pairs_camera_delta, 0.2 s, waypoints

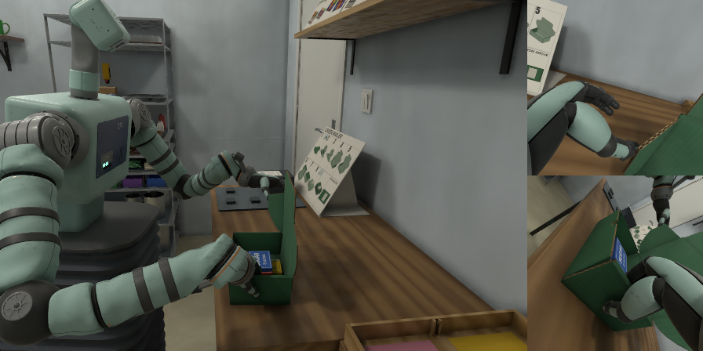R -17 245 769, 32 84 45, 11 -50 86, 4, tips 10 30 104, 14 46 103, 4 49 104. L 54 65 995, 47 66 -59, -84 13 -53, 53, tips 13 -7 105, 18 -73 105, 3 -73 105. Camera 1276, 2 -96 -27

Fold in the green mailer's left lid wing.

R: position x=+0 y=+1 z=+1 rotation rx=+0.2 ry=+0.0 rz=+0.1 grip=-4 thumb thumb_x=+10 thumb_y=+26 thumb_z=-13 index index_x=+2 index_y=-15 index_z=-7 middle middle_x=+0 middle_y=-11 middle_z=-6 | L: position x=-2 y=+2 z=-5 rotation rx=-0.1 ry=+5.8 rz=+1.7 grip=+3 thumb thumb_x=+0 thumb_y=+3 thumb_z=+0 index index_x=+0 index_y=+0 index_z=+0 middle middle_x=+0 middle_y=-1 middle_z=+0
